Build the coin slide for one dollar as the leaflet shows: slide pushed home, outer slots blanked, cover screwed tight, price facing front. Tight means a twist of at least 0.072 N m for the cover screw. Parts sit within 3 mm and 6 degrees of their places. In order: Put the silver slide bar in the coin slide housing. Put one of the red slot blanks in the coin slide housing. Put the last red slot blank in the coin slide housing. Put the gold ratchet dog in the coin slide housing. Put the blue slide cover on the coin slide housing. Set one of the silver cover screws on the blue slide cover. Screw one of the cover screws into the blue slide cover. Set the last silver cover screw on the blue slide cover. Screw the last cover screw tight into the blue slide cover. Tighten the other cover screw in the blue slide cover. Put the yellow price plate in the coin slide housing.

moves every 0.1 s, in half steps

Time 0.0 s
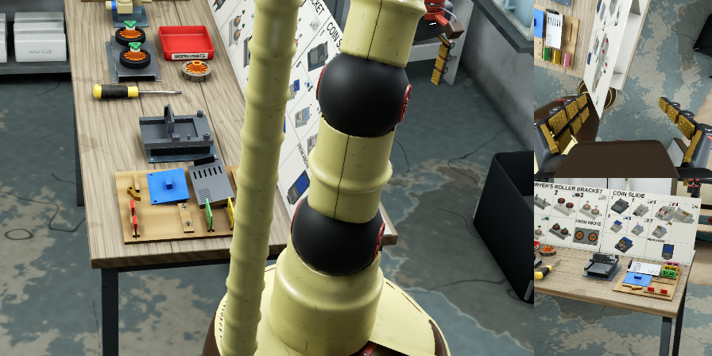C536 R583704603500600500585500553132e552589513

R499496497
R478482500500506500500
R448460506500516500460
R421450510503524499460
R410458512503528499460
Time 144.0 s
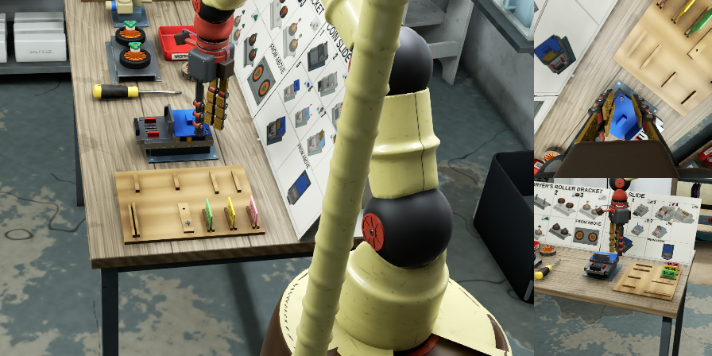C536 R493755640500600501444501417035e526625565

R496508502498462499500
R496506502500462500500
R497506501500456500500
R498504499500436500500
R497504501500412500500
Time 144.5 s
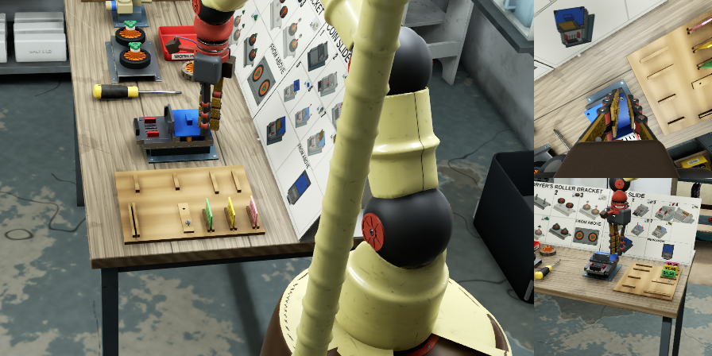C536 R493756640500600501487501401016e526625565

R497504501500398500500
R497504501498396499500
R497504501498396499500
R496504502500394500500
R497504501500394500500
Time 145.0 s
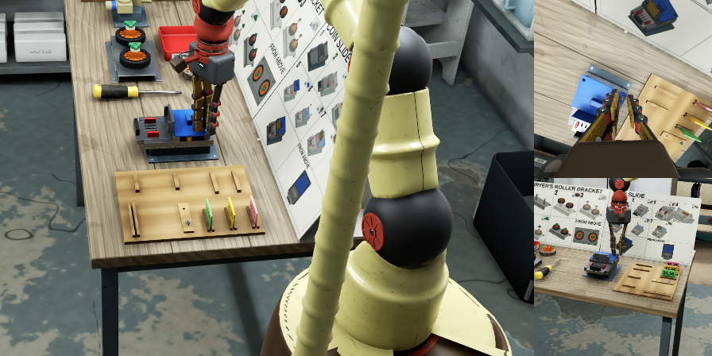C536 R493756640499600500572501431016e526625565

R497502501500396500500
R497502501500396500500
R497504501500396500500
R497504501500394500500
R496504502499394497500
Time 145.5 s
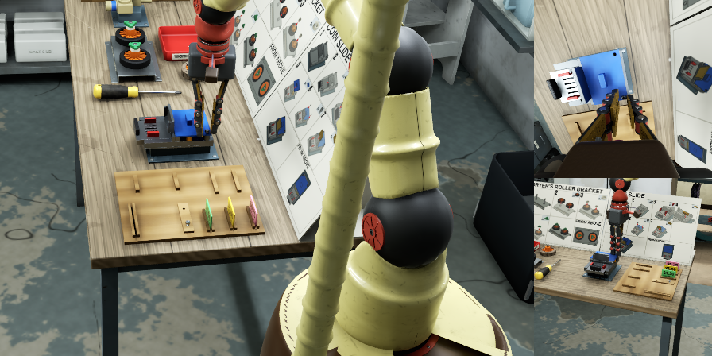C536 R493756640499600500598501517016e526625565

R496504502499396497500
R497504501500396500500
R497504501500396500500
R497504501500396500500
R494504501498394499500
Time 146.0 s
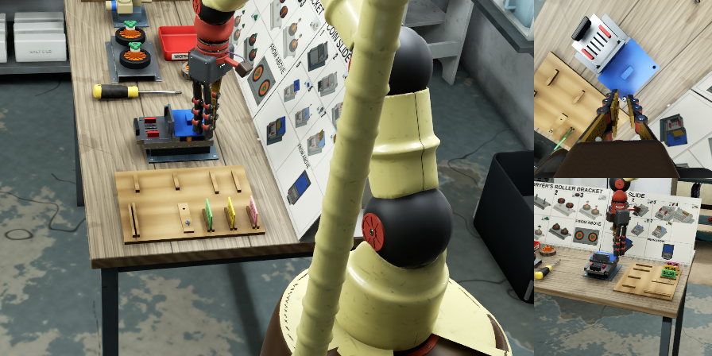C536 R492756640500600500545500589016e526625565

R497504501500394500500
R497504501500396500500
R497504501500396500500
R496502502500396500500
R496504502500394500500
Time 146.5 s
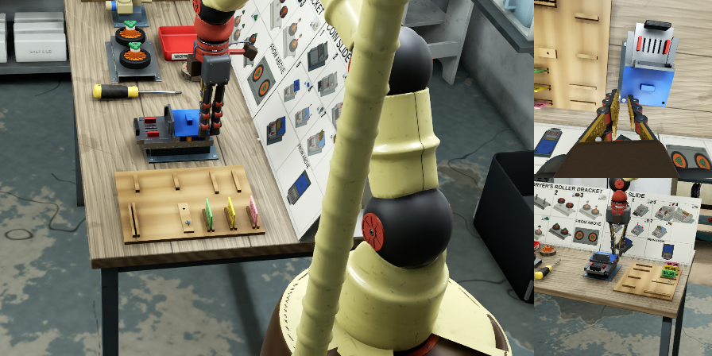C536 R492756640500600500454500589016e526625565

R497504501501394498500
R497504501501396498500
R496502499500396500500
R497504501498400499500
R498504499500422500500
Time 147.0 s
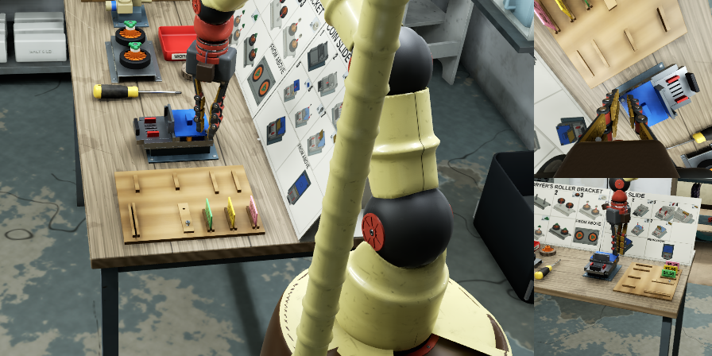C536 R492756640501600500402501518016e526625565

R498506499500446500500
R499506497500458500500
R499506497498460499500
R498506499500462500500
R498506499500466500500
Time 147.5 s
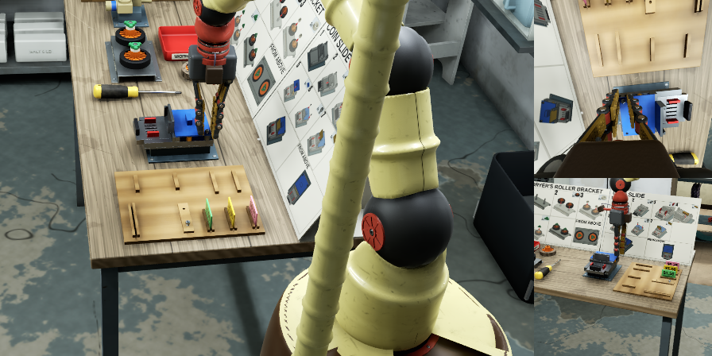C536 R493757639500600501402500481016e526625565

R498506499500478500500
hold
hold
R497502501
R497500498500500500491
Re518488509
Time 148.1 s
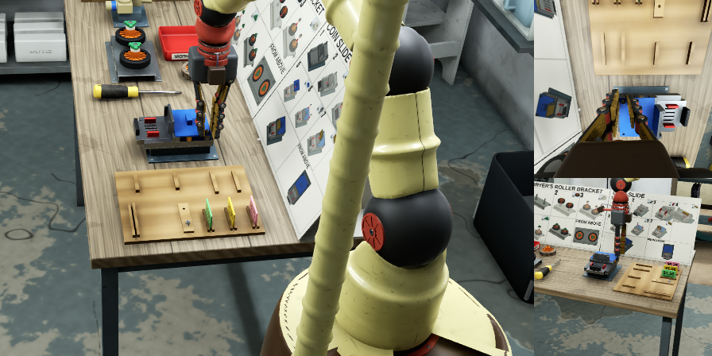C536 R493757639500600501403500474016e526625565

hold
hold
hold
hold
hold
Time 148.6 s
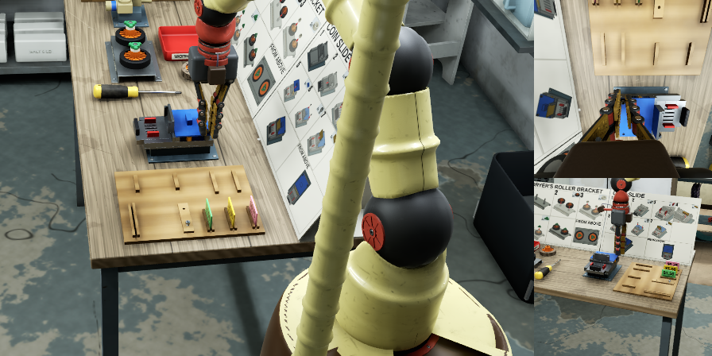C536 R493756639500600501403500474008e526624565

hold
R496504499498500499497
hold
hold
hold
hold
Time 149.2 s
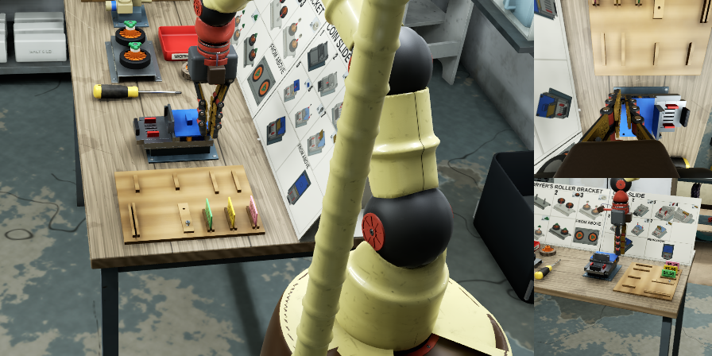C536 R493756639500600500403500474007e526625565

hold
R494504501500516500500
R494504501500532500500
R494504501500538500500
R494504501500540500500
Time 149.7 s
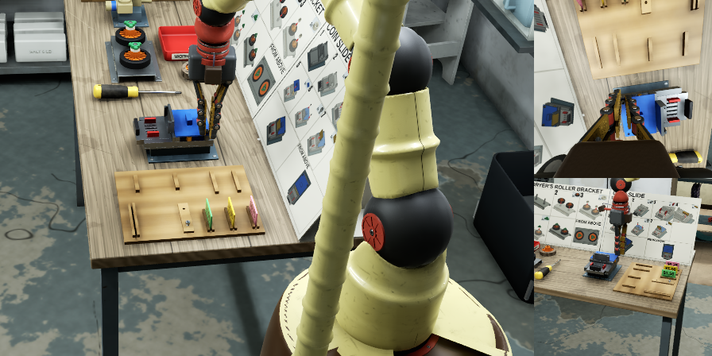C536 R493756639500600500400500491007e526625565

R493504503500540500500
R493504503500540500500
R493504503500540500500
R493504503500538500500
R493504503500538500500
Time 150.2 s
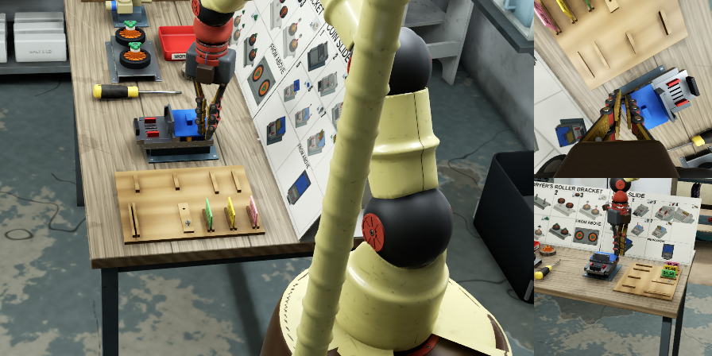C536 R492756639500600500404500527007e525625565

R493504503500540500500
R493504503500540500500
R493504503500540500500
R493504503500538500500
R493504503500538500500
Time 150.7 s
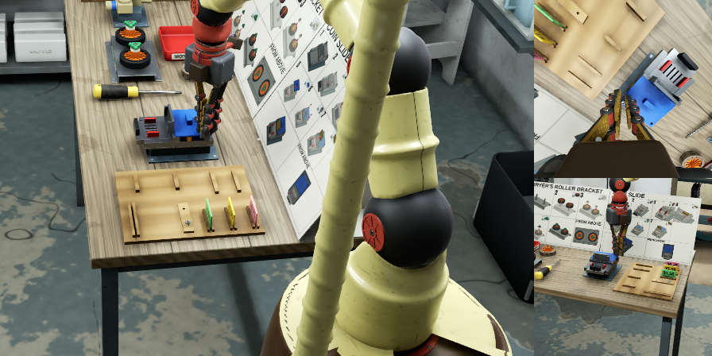C536 R491756639500600500419500559007e525625565

R494504506500540500500
R494504506500540500500
R494504506500540500500
R494504506500538500500
R495504504500538500500
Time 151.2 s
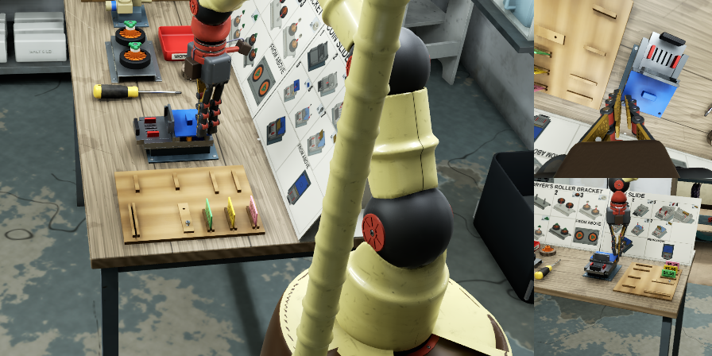C536 R491756640500600499445501584007e525626566

R495504504501538498500
R495504504501540498500
R495504504500540500500
R497504505502540501500
R497504505502540501500
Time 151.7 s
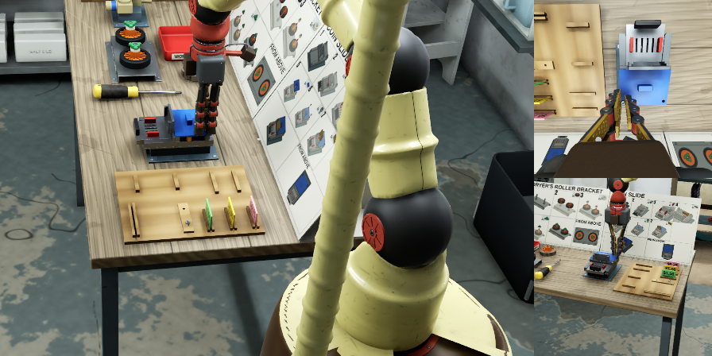C536 R491756640501600500478500598007e525626566

R497504505500538500500
R497504505500538500500
R497506505500540500500
R497506505500540500500
R497506505500538500500
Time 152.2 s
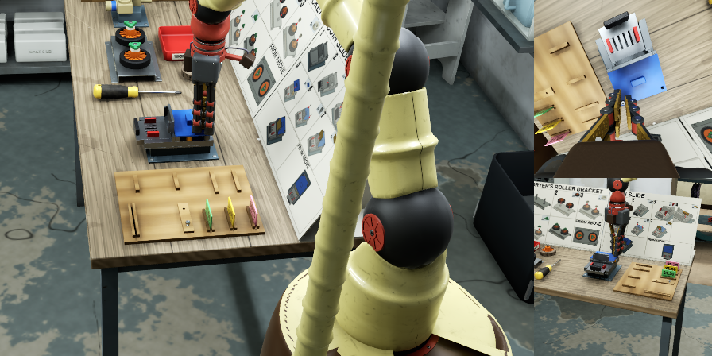C536 R491756641500600499513501599007e525627566

R499506504500538500500
R499506504500540500500
R499506504500540500500
R499506504501540498500
R499506504501538498500
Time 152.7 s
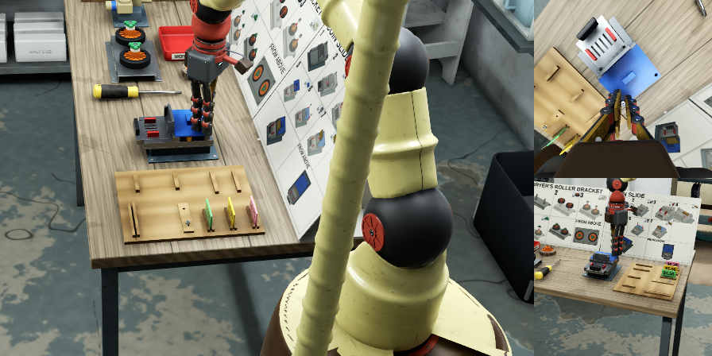C536 R491757642500600499547500588007e525627567

R499506504500538500500
R499506504500540500500
R499506504500540500500
R499506504501538498500
R499506504501538498500
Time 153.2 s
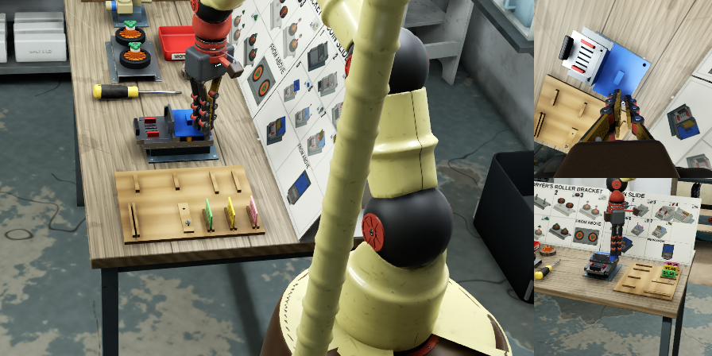C536 R491757642500600499575500566007e525627567

R499506504500540500500
R499506504502540501500
R499506504502540501500
R501506503501540498500
R501506503500536500500
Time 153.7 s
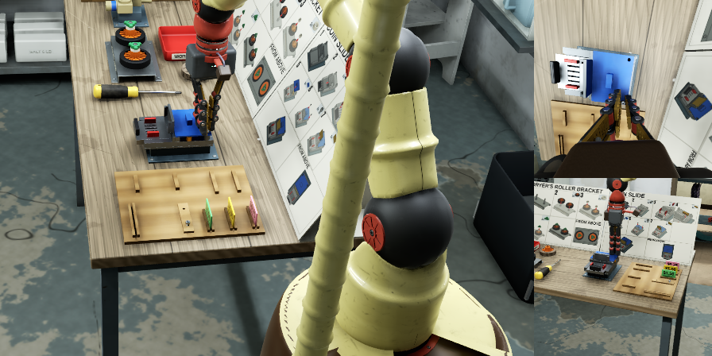C536 R492757643500600500593500536007e525627567

R499506504500522500500
hold
hold
R499506502501516498500
R501506503501532498500
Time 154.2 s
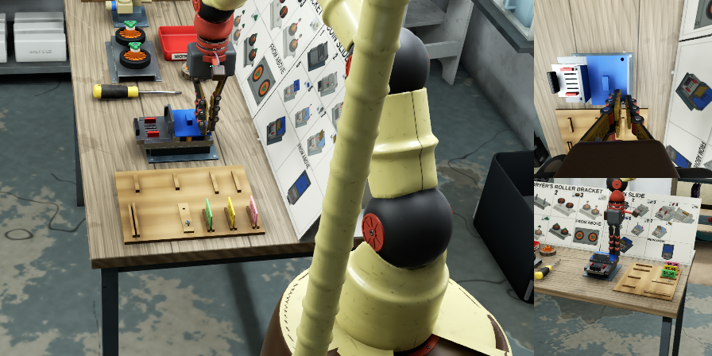C536 R492757643500600500598500522007e525627567

R499506502500538500500
R499506502500538500500
R499506502500540500500
R500506500501540498500
R500506500501540498500
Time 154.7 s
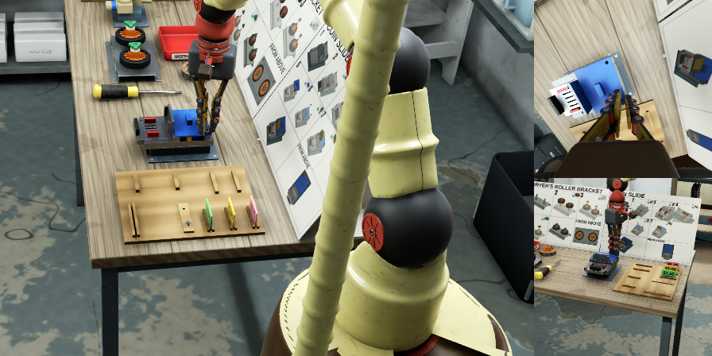C536 R493757643500600500599500487007e526627567

R500506500500538500500
R500506500500540500500
R500506500500540500500
R500506500500540500500
R501506498500538500500
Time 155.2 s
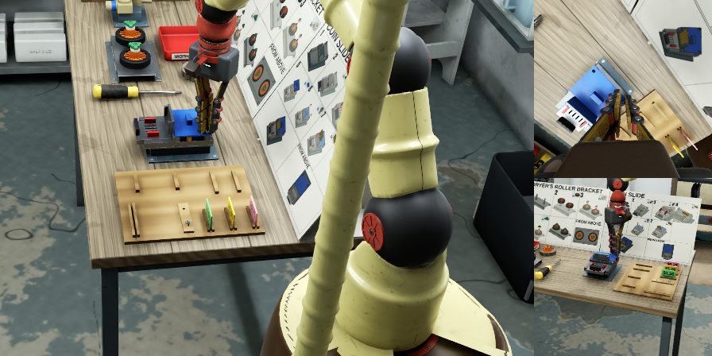C536 R494757643499600500588500453007e526626567

R500506500501538498500
R498506499501540498500
R498506499500540500500
R500506500500540500500
R498506499500538500500
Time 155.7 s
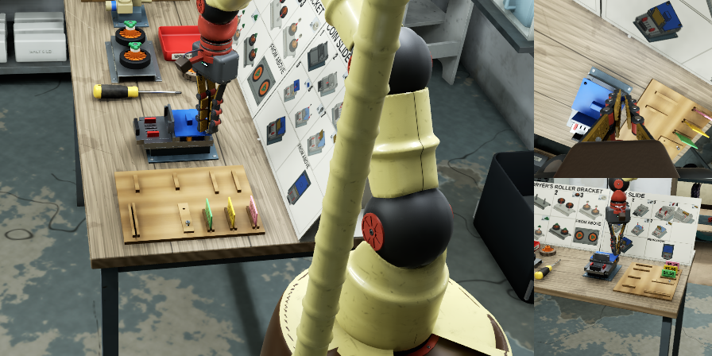C536 R494757642499600500566501425007e526626566

R498506499500538500500
R498506499500540500500
R498506499498540499500
R498506499499538497500
R498506499501538498500
